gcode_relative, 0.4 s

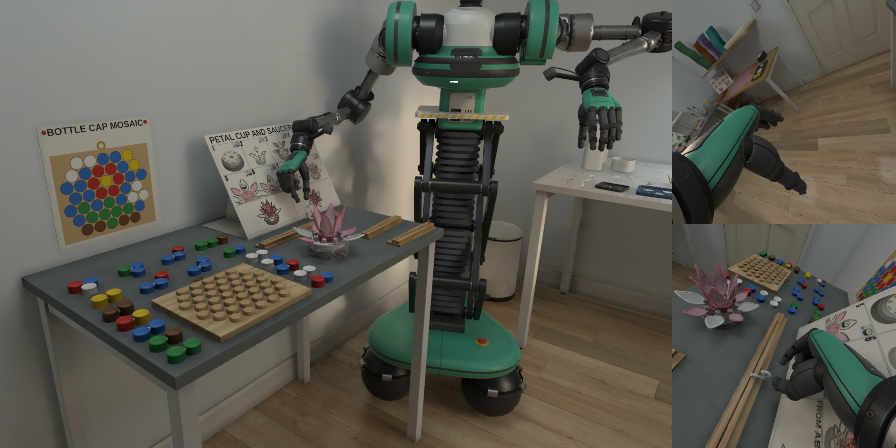R 368 -431 84, 14 28 -95, 90 -43 0, 11, tips 15 29 124, 15 65 125, 6 44 74, -10 40 66, -21 39 59. L 415 292 277, 14 1 -99, -99 -4 -14, 96, tips 15 12 123, 21 -106 124, 4 -106 125, -13 -107 122, -28 -104 102. Base. Camera 1694 -22 476, -92 -21 -32, -23 97 1

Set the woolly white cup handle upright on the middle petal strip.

T1 G91 G1 X0.4 Y10.0 Z-15.8 A0.0 B0.0 C1.7 S10.8
